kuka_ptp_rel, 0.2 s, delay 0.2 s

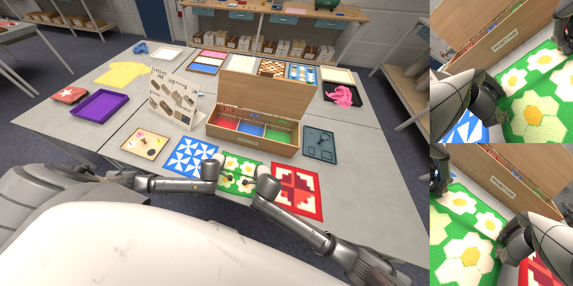R joints 18 31 -69 111 -10 -77 77, 466 -82 14, 1 0 -100, 100 5 1, 13, tips 18 43 129, 24 68 133, 6 76 134, -12 79 132. L joints 13 33 -66 114 -12 -79 78, 457 118 16, 1 0 -100, -100 -4 -1, 36, tips 15 -26 133, 24 -77 135, 6 -80 135, -11 -79 132. Torso joints 855. Base. Head 20 54. Camera 121 25 744, 54 20 -81, 34 -94 0

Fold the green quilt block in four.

R: PTP_REL {A1 0.03, A2 -0.01, A3 0.02, A4 -0.08, A5 0.06, A6 0.06, A7 -0.01}
R: GRIP(48.5)
R: SET_thumb({thumb_x -1.2, thumb_y -7.4, thumb_z 0.0})
R: SET_index({index_x 0.8, index_y 3.6, index_z -0.2})
R: SET_middle({middle_x 0.5, middle_y 1.5, middle_z -0.2})
L: PTP_REL {A1 0.04, A2 -0.02, A3 0.01, A4 -0.08, A5 0.06, A6 0.04, A7 -0.01}
L: GRIP(42.6)
L: SET_thumb({thumb_x -4.4, thumb_y 39.2, thumb_z 11.8})
L: SET_index({index_x 2.6, index_y -22.6, index_z 5.8})
L: SET_middle({middle_x 0.0, middle_y -10.2, middle_z 3.4})
L: SET_ring({ring_x 0.0, ring_y -6.1, ring_z 0.0})
